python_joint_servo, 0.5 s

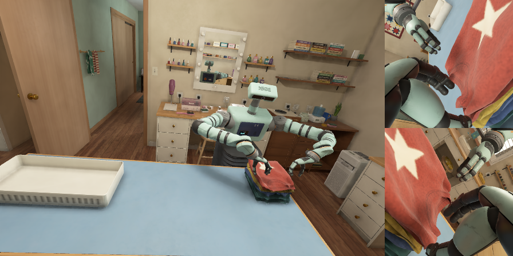R joints 91 67 -67 98 133 -56 -34, 565 -103 957, 22 16 -96, 3 99 17, 44, tips 13 11 104, 18 67 105, 3 68 105. L joints 88 66 -63 98 131 -58 -32, 564 103 955, 22 -17 -96, -3 98 -18, 44, tips 13 -11 104, 17 -67 106, 3 -67 106. Torso joints 160. Base. Camera 1276 -607 1514, -90 13 -41, 9 99 11
right.servo_j([1.595, 1.167, -1.175, 1.706, 2.327, -0.986, -0.587])
right.gripper.move(0.044)
right.move_thumb(0.013, 0.011, 0.104)
right.move_index(0.018, 0.067, 0.105)
right.move_middle(0.003, 0.068, 0.105)
left.servo_j([1.532, 1.154, -1.093, 1.712, 2.293, -1.019, -0.559])
left.gripper.move(0.044)
left.move_thumb(0.013, -0.011, 0.104)
left.move_index(0.017, -0.067, 0.106)
left.move_middle(0.003, -0.067, 0.106)
torso.move(0.160)
base.move(0.000, 0.000, 0.000)

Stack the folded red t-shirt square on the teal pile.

right.servo_j([1.694, 1.225, -1.221, 1.777, 2.273, -0.992, -0.364])
right.gripper.move(0.050)
right.move_thumb(0.013, 0.007, 0.104)
right.move_index(0.018, 0.072, 0.105)
right.move_middle(0.003, 0.072, 0.105)
left.servo_j([1.631, 1.214, -1.137, 1.782, 2.239, -1.030, -0.336])
left.gripper.move(0.050)
left.move_thumb(0.013, -0.007, 0.104)
left.move_index(0.017, -0.072, 0.106)
left.move_middle(0.003, -0.072, 0.106)
